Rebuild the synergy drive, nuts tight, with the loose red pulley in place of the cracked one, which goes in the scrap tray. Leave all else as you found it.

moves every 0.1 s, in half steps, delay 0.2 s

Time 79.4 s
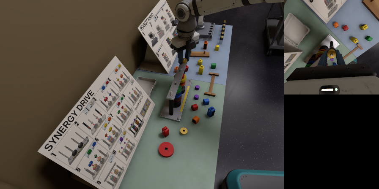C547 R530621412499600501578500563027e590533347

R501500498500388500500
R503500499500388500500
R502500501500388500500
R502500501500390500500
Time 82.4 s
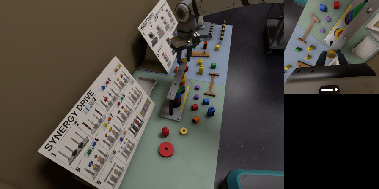C547 R530621412499600500407499464037e590534347

R500500500500598500500
R500500500500614500500
R500500500500620500500
R500498500500622500500
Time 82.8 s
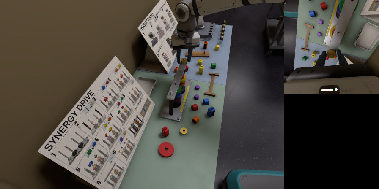C547 R530621412499600500401499516037e590534347

R500500500500622500500
R500500500500622500500
R501500498498620499500
R503500499498620499500
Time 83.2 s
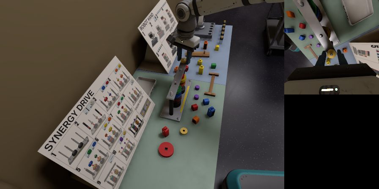C547 R530621412499600501446499584037e590534347

R502500501500622500500
R500500500500622500500
R500498500500622500500
R500498500500620500500
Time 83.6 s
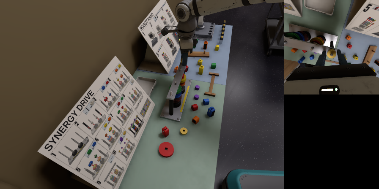C547 R530621412499600500526500596037e590533347

R500500500500620500500
R500500500500622500500
R500500500500622500500
R500500500500622500500
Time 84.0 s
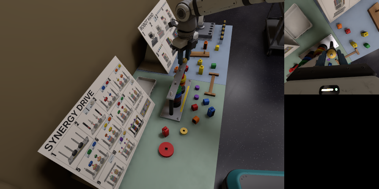C547 R530621412499600501589501546037e590533347

R500500500500620500500
R500500500500620500500
R500498500500622500500
R500498500500622500500
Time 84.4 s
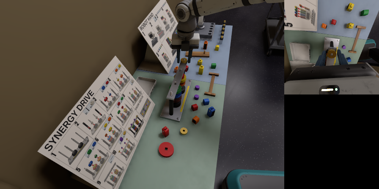C547 R530621412499600501594501465037e590534347

R500500500500622500500
R500500500500620500500
R500500500500620500500
R502498501502610501500
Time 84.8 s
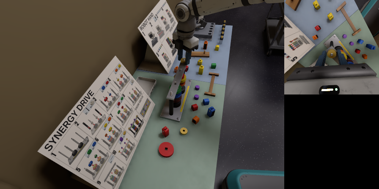C547 R530621412500600500536501407037e590534347

R502500501502592501500
R500500500500562500463
R500500500500530500500
R500500500500510500500
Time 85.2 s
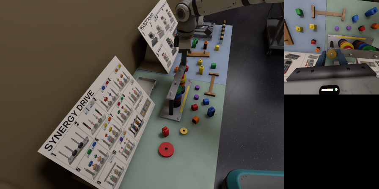C547 R530621412499600501467501406037e590534347

hold
hold
hold
R500498500500484500500
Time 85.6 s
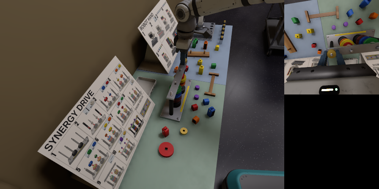C547 R530621412500600501459500409027e590534347

R500498500500458500500
R500498500500428500500
R502498501500402500500
R502498501500386500500
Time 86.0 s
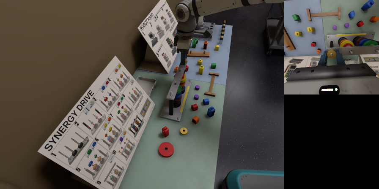C547 R530621412500600501476501403027e590534347

R502498501500380500500
R502498501500380500500
R502498501500378500500
R502498501500378500500
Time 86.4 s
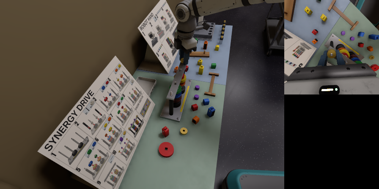C547 R530621412499600501551501414027e590533346

R502498501500378500500
R500498500500380500500
R499498502500380500500
R499498502500378500500
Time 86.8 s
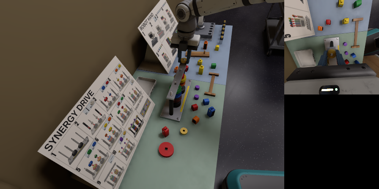C547 R530621411499600501598501481027e590533346

R499498502500378500500
R499498502500378500500
R499498502500378500500
R499498502500378500500
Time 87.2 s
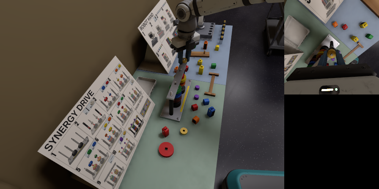C547 R530621412499600500580501560027e590533347

R499498502500380500500
R500498500500380500500
R500498500500378500500
R500498500500378500500
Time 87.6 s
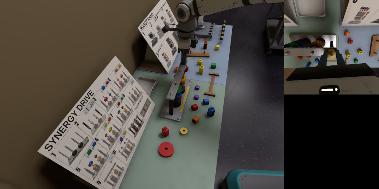C547 R531621412499600500510500600027e590533347

R500498500500378500500
R500498500500378500500
R500498500500378500500
R500498500500380500500
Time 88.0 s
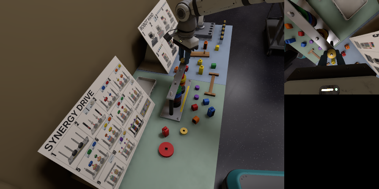C547 R531621412499600500432499574027e590534347

R500498500500380500500
R500498500500390500500
R500498500500408500500
R500498500500438500500
